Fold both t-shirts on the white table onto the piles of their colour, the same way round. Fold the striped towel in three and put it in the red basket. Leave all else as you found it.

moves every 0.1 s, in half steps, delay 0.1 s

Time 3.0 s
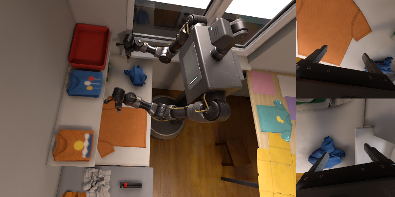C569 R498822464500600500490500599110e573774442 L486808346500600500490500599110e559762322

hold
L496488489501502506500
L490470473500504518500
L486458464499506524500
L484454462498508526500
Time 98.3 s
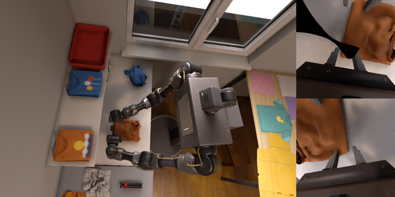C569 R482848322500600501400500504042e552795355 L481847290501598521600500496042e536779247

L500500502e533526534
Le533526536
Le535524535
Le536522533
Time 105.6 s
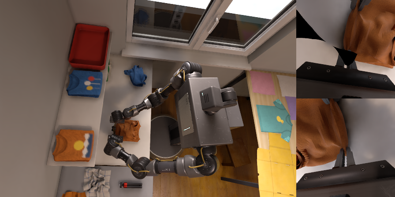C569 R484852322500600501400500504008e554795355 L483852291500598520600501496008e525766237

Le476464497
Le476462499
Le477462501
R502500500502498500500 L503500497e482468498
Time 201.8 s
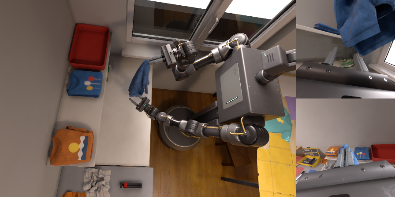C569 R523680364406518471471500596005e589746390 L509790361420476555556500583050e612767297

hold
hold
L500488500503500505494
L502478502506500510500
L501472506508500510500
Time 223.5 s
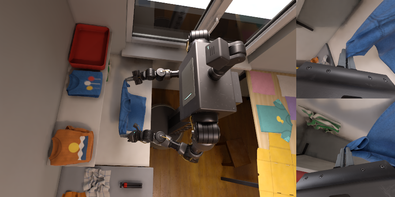C569 R496815402416554498532547418004e619774406 L492815290416553507550573546003e609773259

R449526497488504489500 L445526498499502494500
R449526497488504489500 L447528498499502494500
R453526498490506490500 L451528497499500494500
R455528498490506490500 L454528496499500494500
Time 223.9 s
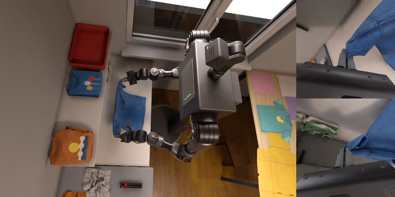C569 R485821402420560495533538413004e606777405 L480821290418557508554571545003e597775259

R455530498490508490500 L455530498500500492500
R455534498492508490500 L455532498500498492500
R458534497492508490500 L457534499499498494500
R466530498492508490500e448494474 L464530498499500494500
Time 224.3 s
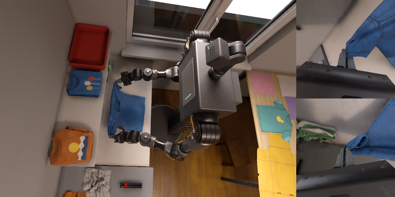C569 R475827401424565495531529409004e593777403 L470827289421561507557568546003e585775262

R472524498492508490500e455494473 L472524498499500494500
R484512496e472496486 L484512496
R496502499498502498500 L496504499
R502500502
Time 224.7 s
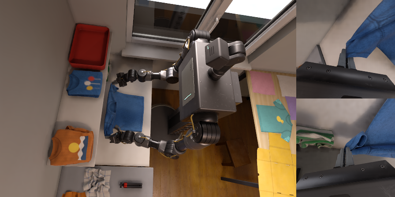C569 R469833401428569495528523407004e584776399 L464833289423564506559566546003e578775264

hold
hold
R500500500
hold
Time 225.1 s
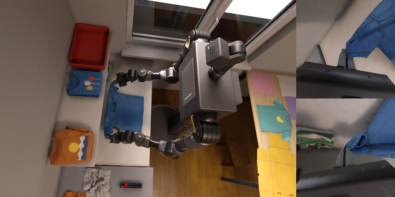C569 R469833401428570495528522406004e584776399 L464833289423564506559566546003e578775264

hold
hold
hold
hold
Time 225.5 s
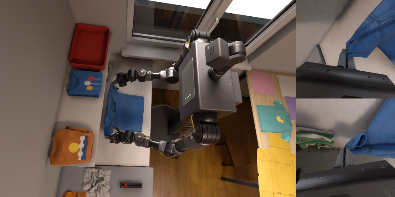C569 R469833401428570495528522407004e584776399 L464833289423564506559566546003e578775264

hold
hold
hold
hold
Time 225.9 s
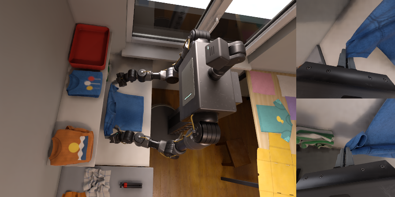C569 R469833401428570495528522407004e584776399 L464833289423564506559566546003e578775264

hold
hold
hold
hold
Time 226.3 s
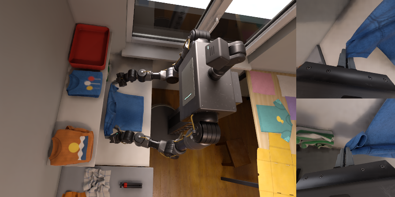C569 R469833401428570495528522407004e584776399 L464833289423564506559566546003e578775264

hold
hold
R494514501501500496500 L494512501503496497500
R485532501500502492500 L488524499507492495500
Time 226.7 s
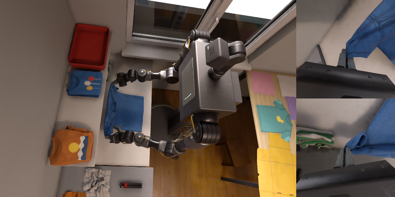C569 R469833401428570495528522407004e584776399 L464833289423564506559566546003e578775264

R478542499501502488500 L484532500507492495500
R476546499501502488500 L482536498507492495500
R476546499499500487500 L482536498509492496500
R478546499499502487500 L484536498509492496500
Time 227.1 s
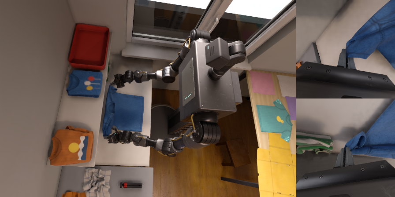C569 R465841401434575496528520406004e575774399 L461839289425566505559562552003e572775268

R482538500501502488500 L486532499507492495500
R486532499500500490500 L488526499507492495500
R494518501499500494500 L494514499505494497500
L498504500502498498500
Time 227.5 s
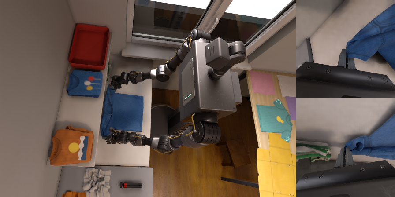C569 R461850400440580496530518406004e564771400 L458846289427568505557557559003e566773272

hold
hold
R500500500
hold
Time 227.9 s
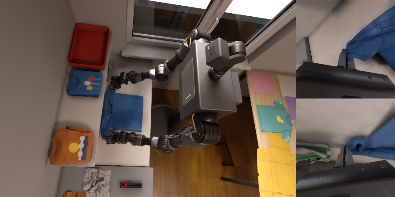C569 R461850400441581496530517406004e562771400 L457847289427568505557556560003e565773272

hold
hold
hold
L500500500500500500523
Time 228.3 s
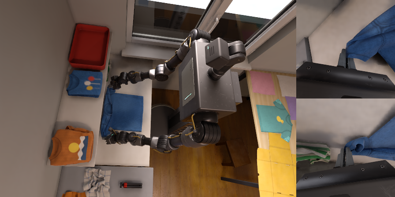C569 R461850400441581496530517406004e562771400 L457847289427568505557556560003e565773272

hold
hold
hold
hold
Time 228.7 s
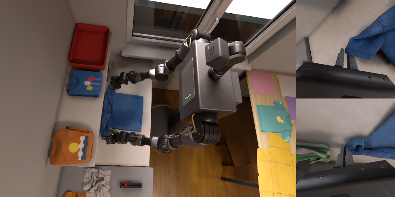C569 R461850401441581496530517406004e562771400 L457847289427568505557556560018e565773272

hold
hold
hold
L500500498
L502496484502496500500
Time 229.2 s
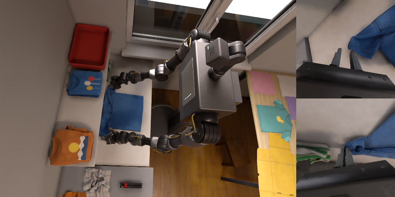C569 R461850401441581496530517406004e562771400 L457847289427568505557556560026e565773272

L501494467504490501500
L502492464504488499500
L502488466504488499500
L509478479509486498500
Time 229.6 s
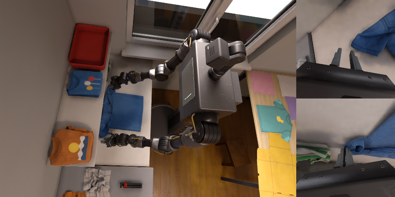C569 R461850400441581496530517406004e562771400 L458845283427568502553554565026e566774271

L519468490513484497500
L530458496517482496500
L534450495517482496500
L533452497517482496500
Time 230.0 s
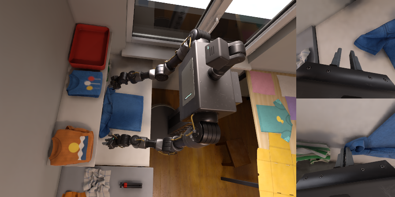C569 R461850401441581496530517406004e562771400 L462838280429570501545545577026e573775270

L528460496515482495500
L515478497511488498500
hold
L500500500500500500500
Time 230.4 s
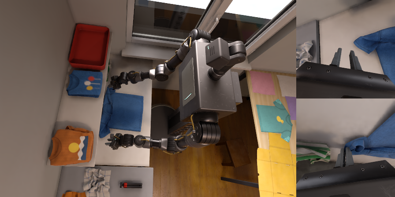C569 R461850401441581496530517406004e562771400 L467831279430572500538537585026e581776271

hold
hold
L504498519492514498512
L506494538486528499500
L507492549482532500500
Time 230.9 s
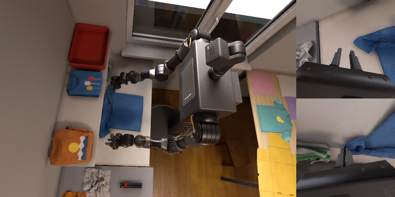C569 R461850400441581496530517406004e562771400 L468831281431572501542538582026e581776271

L510490554482532498500
L511490560482532498500
L511490562482532498500
L511492562482532498500e491500502
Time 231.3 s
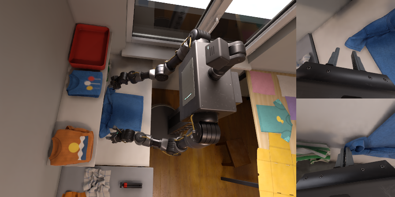C569 R461850400441581496530517406004e562771400 L470829292433574508560548564038e581776268

L511492560484532498500e491500504
L511496560484534498500
L511496560482534498500
L510500558484530500500
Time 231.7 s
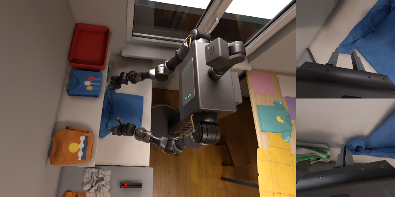C569 R461850401441581496530517406004e562771400 L472827306436576514573554541038e578776268

L508504557485528501500
L508510557485528501500
L506512557487528503500
L507516559487528503500
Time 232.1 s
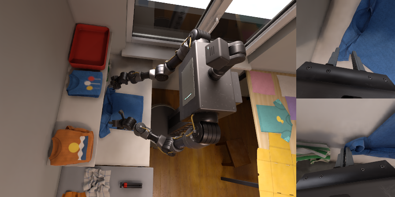C569 R461850401441581496530517406004e562771400 L474828318439577518580558517038e574775269

L507518559485526501500
L508518555485526501500
L507518553485528503500
L507518551485528503500
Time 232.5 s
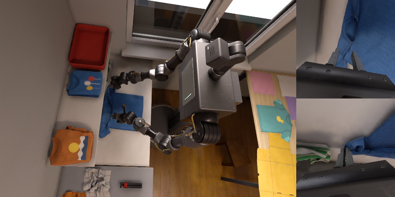C569 R461850401441581496530517406004e562771400 L475832330442579522580560495038e568774272

L506516546487528501500
L505514540487528501500
L505512532487526501500
L504506519492516500500
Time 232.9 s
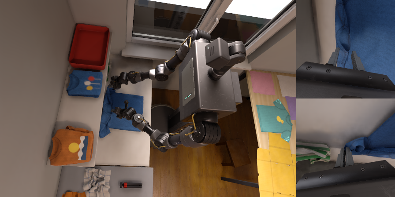C569 R461850401441581496530517406004e562771400 L477836340446580525575560472038e562773276

hold
hold
hold
L495510503498498498500
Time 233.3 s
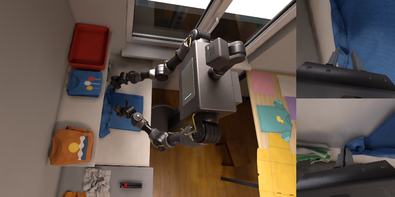C569 R461850401441581496530517406004e562771400 L477837343447581526573559464038e560772277

L490522508497498495500
L485530511497498493500
L485534511496498491500
L485534511496498491500
